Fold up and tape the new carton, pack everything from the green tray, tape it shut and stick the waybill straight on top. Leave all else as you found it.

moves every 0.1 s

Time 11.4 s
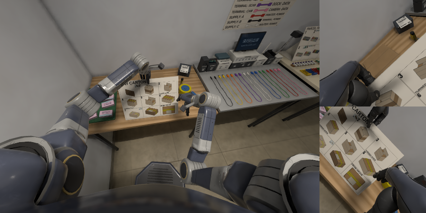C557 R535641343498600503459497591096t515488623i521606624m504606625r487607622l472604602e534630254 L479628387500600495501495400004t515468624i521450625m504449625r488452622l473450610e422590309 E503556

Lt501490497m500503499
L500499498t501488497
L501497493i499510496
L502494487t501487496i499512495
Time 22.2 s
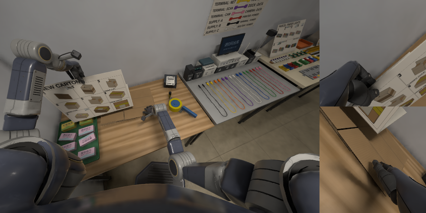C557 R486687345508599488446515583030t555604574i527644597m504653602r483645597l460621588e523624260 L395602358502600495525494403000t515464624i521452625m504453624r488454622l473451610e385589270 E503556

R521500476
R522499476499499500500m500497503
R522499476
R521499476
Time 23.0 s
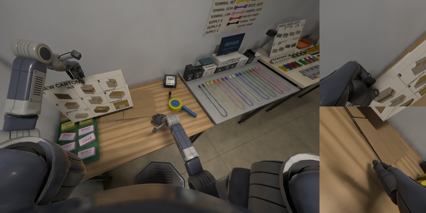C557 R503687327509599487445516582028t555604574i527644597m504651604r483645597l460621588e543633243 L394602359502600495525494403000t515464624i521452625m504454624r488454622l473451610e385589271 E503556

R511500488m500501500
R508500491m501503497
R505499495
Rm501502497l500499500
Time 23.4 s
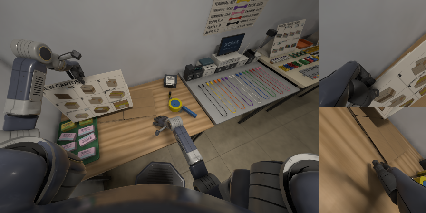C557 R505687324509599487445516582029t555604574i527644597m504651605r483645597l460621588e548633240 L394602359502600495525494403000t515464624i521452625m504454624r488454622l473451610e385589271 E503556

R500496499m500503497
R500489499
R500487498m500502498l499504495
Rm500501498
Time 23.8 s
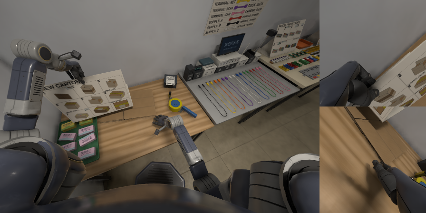C557 R505683324509599487445516582030t555604574i527644597m504654601r483645597l461619590e548633240 L394602359502600495525494403000t515464624i521452625m504454624r488454622l473451610e385589271 E503556

hold
hold
Rm500501498
Rm500502497
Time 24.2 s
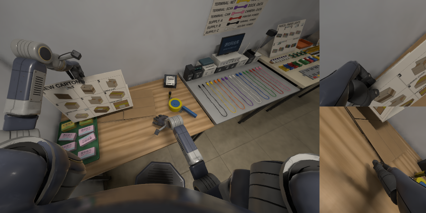C557 R505683324509599486445516582029t555604574i527644597m504651605r483645597l460621588e548633240 L394602359502600495525494403000t515464624i521452625m504454624r488454622l473451610e385589271 E503556

hold
R502499499
hold
R501499499l500502497
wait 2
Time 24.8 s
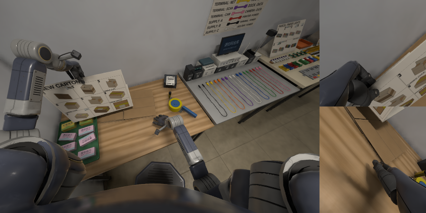C557 R505683324509599486445516582028t555604574i527644597m504651605r483645597l461621588e548633240 L394602359502600495525494403000t515464624i521452625m504454624r488454622l473451610e385589271 E503556

R493489507501502501500
R482479518503506502500
R463479537505512502500e453491524
R447485552506516502500e437482534
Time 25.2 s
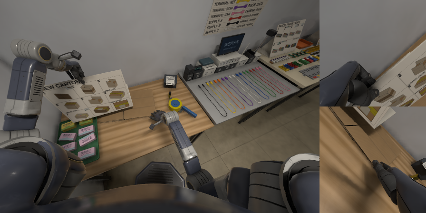C557 R496677333505599489453512587028t555604574i527644597m504651605r482645597l461621588e537631246 L394601359502600495525494403000t515464624i521452625m504454624r488454622l473451610e385589271 E503556

R444487553506515502500e441475538
R451489548506513502500e454472537
R457491541507512502500e464471533
R464492533506511502500
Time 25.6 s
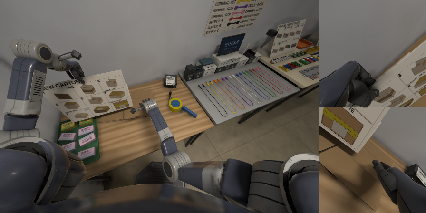C557 R474673355501600496472504596028t555604574i527644597m504651605r482645597l461621588e516620261 L395602358502600495525494403000t515464624i521452625m504454624r488454622l473451610e385589270 E503556

R479495518504507502500
R494498505
hold
hold
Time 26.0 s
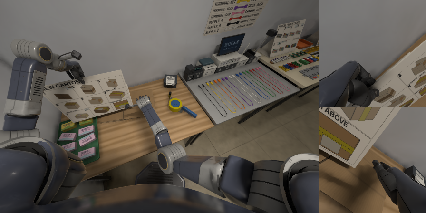C557 R468672360499600499478501598028t555604574i527644597m504651605r482645597l461621588e512615265 L395602358502600495525494403000t515464624i521452625m504454624r488454622l473451610e385589270 E503556

hold
hold
Rt503498501i500498502m500503497l500500499
Rt519481511i498490510m500499500r500498503
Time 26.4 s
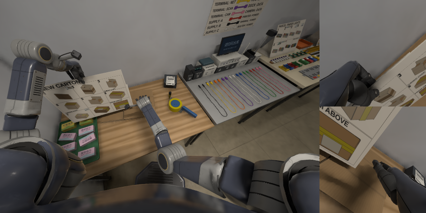C557 R468672360499600500478500598029t556604575i527643597m504651605r482645597l461620589e512615265 L395602358502600495525494403000t515464624i521452625m504454624r488454622l473451610e385589270 E503556

Rt522452530i496481518m500485512r502490510l501500500
Rt501424544i495473521m500463520r503478518l505495505
Rt457409541i496474517m500463517r504474518l507493507
Rt441428523i498480511m499474509r503480512l508491508
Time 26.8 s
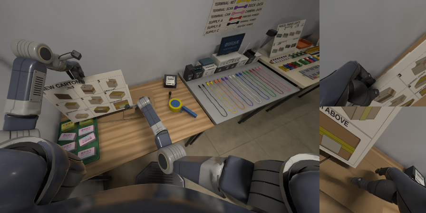C557 R468672360499600500478500598071t564532619i522617619m505620623r485625614l466614595e512616265 L395602358502600495525494403000t515464624i521452625m504454624r488454622l473451610e385589270 E503556

Rt457459505m499487502r502483507l505494505
Rt482480497r501489504l503494504
Rt491492498l502496503 Lt502463480m502513491r500502499
R501501498t494508500i500493501m500490500r500489501l502491505
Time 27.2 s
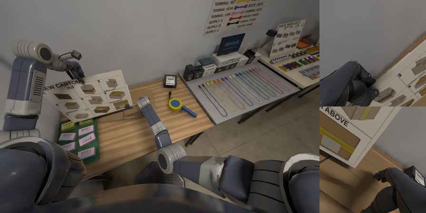C557 R468672360499600499478500598096t520489624i521604625m504607625r487608621l471606601e512616265 L395602358502600495525494403000t515464624i521452625m504454624r487454622l473451610e385589270 E503556

R501505498t495512501i500488501m500487501r500487500l502490506
R501508499t498513500i500490500m500487500r500488500
R501510499t499512500m500488500r500488500l500495502
R501511499t500511500i500494499m500488500r500488500l500493503
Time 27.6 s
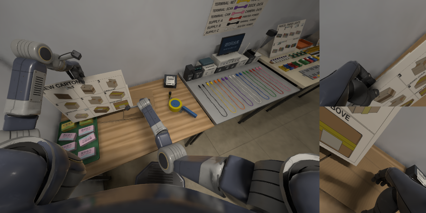C557 R468676360499600499478500598073t515504624i521592626m504592625r487593622l472596607e513616266 L395602358502600495525494403000t515464624i521452625m504454624r487454622l473451610e385589270 E503556

R502513499t500506500i500491500m500495500r500490500l500491503
R501514499t500504500i500496500m500495500r500495500l500491502
R501514499i500496500m500497500r500498500
R501513499t500503500i500499500m500498500
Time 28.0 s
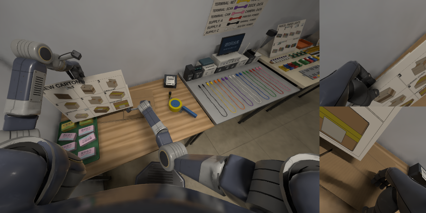C557 R468682360499600499478500598059t515511624i521585626m504584625r487584622l472585609e514615268 L395602358502600495525494403000t515464624i521452625m504454624r487454622l473451610e385589270 E503556

R501512498t501513499i500493500m500497500
R501508498t500503500i500499500m500499500
Rt500497500i501500500
R502506496
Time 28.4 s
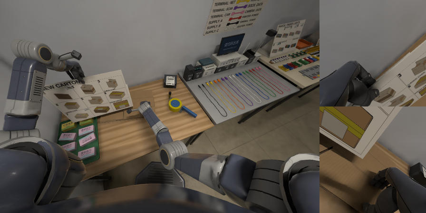C556 R467684361499600501478499598048t515518624i520582625m504582625r487583622l472585609e514615269 L395602359502600495525495403000t515464624i521452625m504454624r487454622l473451610e385589271 E503556

Rt500491500
Rt500492500
R503506495t500492500m500501500
R506506493499499499500i501502500
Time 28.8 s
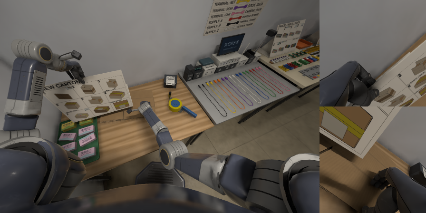C557 R468684361499600501478499598056t515511624i521582625m504582625r487583622l472585609e514615269 L395602359502600495525494403000t515464624i521452625m504454624r487454622l473451610e385589271 E503556

R511506490499498499500
R516506486498497499500t499497501
R519505483498497499500t499500500
R521505482498497499500t499503500i499496500m500499500
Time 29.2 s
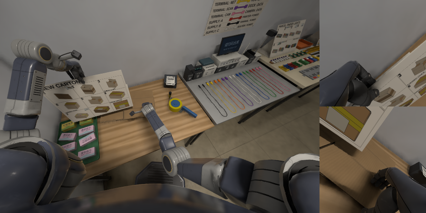C557 R473685357499600501475498597062t515508625i522586625m504584625r487583622l472585609e518620263 L395602359502600495525494403000t515464624i521452625m504454624r487454622l473451610e385589271 E503556

R521504483498497499500i499495500
R520504484498497499500t500502500
R516503486498497499500i499495500m500498500
R512503490i499495500
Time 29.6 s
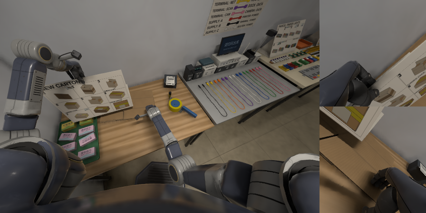C557 R480685351499600501470499595058t515511624i522584625m504583625r487583622l472585609e524625256 L395602359502600495525494403000t515464624i521452625m504454624r487454622l473451610e385589271 E503556

R507503493i499495500
R504503495
Ri499495500
R503503497499499499500i499494501
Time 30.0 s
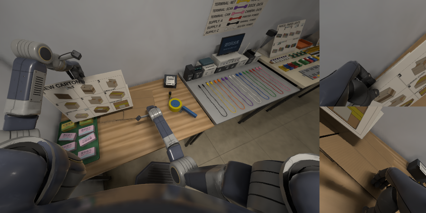C557 R481685350499600501470499595057t515511624i521583625m504582625r487583622l472585609e525626255 L395602359502600495525494403000t515464624i521452625m504454624r487454622l473451610e385589271 E503556

Rm501500501
hold
R503499496i500495500m500501500
R503492496
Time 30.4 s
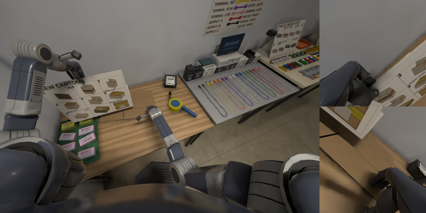C557 R481684350499600501469499595056t515511624i520581626m505582626r487583622l472585609e525626255 L395602359502600495525494403000t515464624i521452625m504454624r487454622l473451610e385589271 E503556

R501482500499499500500 Lt502463481r501502498
R500472505501496501500i500501500e493496504
R501472510502492501500i500504500e494496507
R502481513503488502500
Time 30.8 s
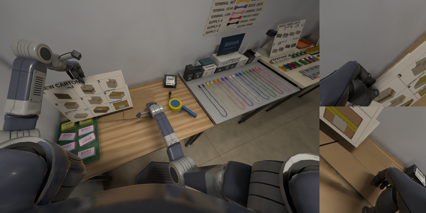C557 R481675352498600502463498593055t515511624i520579626m504583625r487583622l472585609e524625256 L395602359502600495525494403000t515464624i521452625m504454624r488454621l473451610e385589271 E503556

R503489517504486503500
R503492520505486503500
R503495523505486503500
R503497527505485503500
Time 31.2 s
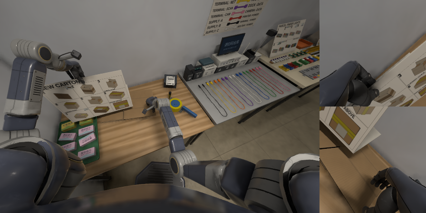C557 R482671361493600507444490583056t515511624i521582626m504583625r487583622l472585609e524623263 L395601359502600495525494403000t515464624i521453625m504454624r488454621l473451610e385589270 E503556

R503497523505488502500
R502498511
hold
hold
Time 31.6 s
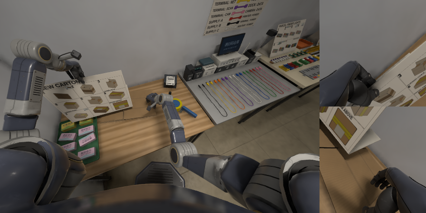C557 R482671368491599510436486576056t515511624i521582626m504583625r487583622l472585609e525621269 L395602358502600495525494403000t515464624i521453625m504454624r488454621l473451610e385589270 E503556

hold
hold
Rt509507500i500509499m500508500r500508500l502500500
Rt518521500i500508500m500518500r500514500l501512496
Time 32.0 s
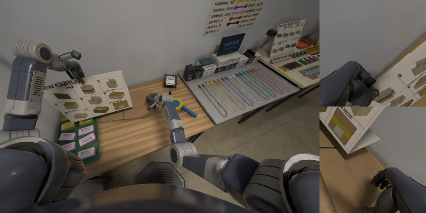C557 R482671368491599510436486576057t516512624i521583626m504584625r487585622l472585609e525621269 L395602358502600495525494403000t515464624i521453625m504454624r488454621l473451610e385589270 E503556

Rt517519501i500506501m500518500r500514500 Li497525486r500501500
Rt514519499i500502501m500515499r500510500l500511496
Rt512511498i500503501m500508500r500507500l500506498
Rt511507498i500505500r500506500
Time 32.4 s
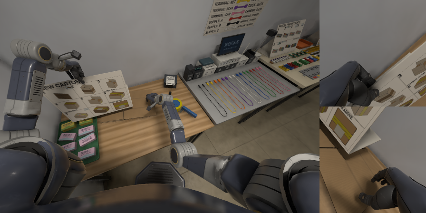C557 R482671368491599510436486576048t537534624i521591627m504604625r487600622l473598605e525621269 L395602358502600495525494403000t515465624i521453625m504454624r487453622l473451610e385589270 E503556

Rt510503498i500505500m500502500r500506500l499503499
Rt509501498i500506499r500505500l499505498
Rt509501497i500506499
Rt509501497i500506499
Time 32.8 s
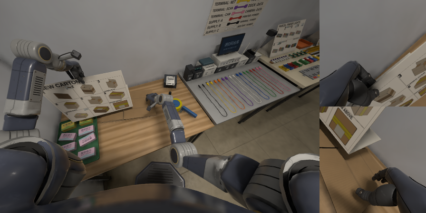C557 R482671368491599510436486576050t549537621i521598626m504606625r487607622l472603603e525621269 L395602358502600495525494403000t515465624i521453625m504454624r487454622l473451610e385589270 E503556

Rt509501497
Rt508500497i500505499
R502499499t508501496
R503499499t508501496 L503498500 B500500501
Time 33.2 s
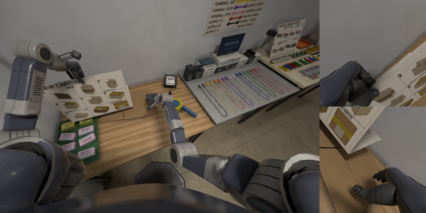C557 R482671368491599510436486576052t560538617i521604625m504606625r487607622l472603603e525621269 L395602358502600495525494403000t515465624i521453625m504454624r487453622l473451610e385589270 E503556

R505499499t508501496 L505498501500501500500 B500501503
R507499499500501500500t507501496 L507498502 B500501504
R509499499t508502495 L508498502501501500500 B500502506
R511499499500502500500t511503492 L511498504501502500500 B501502508
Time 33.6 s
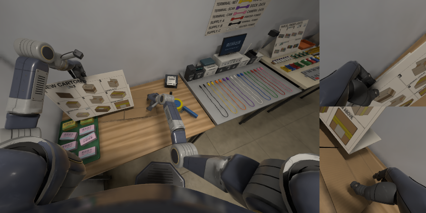C557 R485671368491599510437486576050t570540612i521604625m504606625r487607622l472604602e526622269 L397601360502600495524495403000t515465624i521453625m504454624r487453622l473451610e385589272 E503556

R513499499t514504489 L514498505500502500500 B501503510
R516499499500502500500t515505488 L516498506500502500500 B500503511
R518499499500503500500t514506486 L518498507500503500500 B500504513
R520499498500503500500t512506486l501500500 L520498507500503501500 B501504515
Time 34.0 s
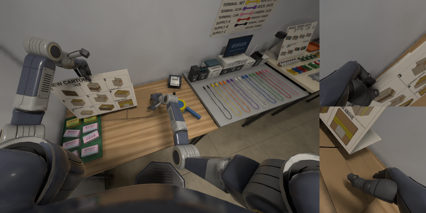C557 R491671368491599511440486579045t588545598i521604625m504606625r487607622l471604602e528623267 L403602363502600495520494402000t515465624i521453625m504454624r487453622l473451610e387589276 E503556

R521499498500503500500t511507485 L521498508500503501500 B501504516
R523500498500504500500t509506485 L523499509500504500500e505496512 B500504517
R525499498500504500500t507506487 L525498509501504500500e505495513 B500505518
R526499497500504500500t505505489e503503496 L527497509501504500500 B501506520
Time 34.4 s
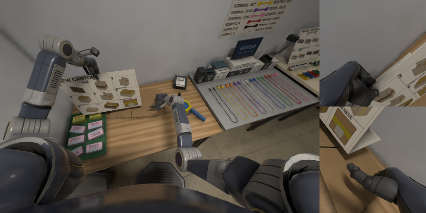C557 R501671368492599511444486582036t600553579i521604625m504606625r487607622l471604602e530625265 L413602368501600495515495401000t515465624i521453625m504454624r487453622l473451610e389587281 E503556

R527499496500504500500t503504492 L528498509500504500500 B501506521
R528499497500504500500t502503493 L529499510500504500500 B501506521
R530500496500505500500t502503495 L530498509500505500500 B501506522
R530500495500505500500 L532497509501505500500 B501506523
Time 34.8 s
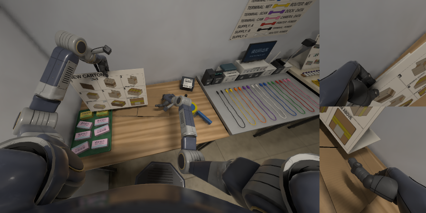C557 R513671367493599512450486586032t604558570i521604625m504606625r487607622l471604602e533627263 L425602372501600494508494400000t515465624i521453625m504454624r487454622l473451610e394586288 E503556

R530500494500505500500 L533498508501505500500 B501506523
R531499494500505500500 L533498508500505500500e512493517 B501506523
R532499493500505500500t500500499 L533498508500505500500 B501506524
R531499492500505500500t501498499 L533498507500505500500 B500506524
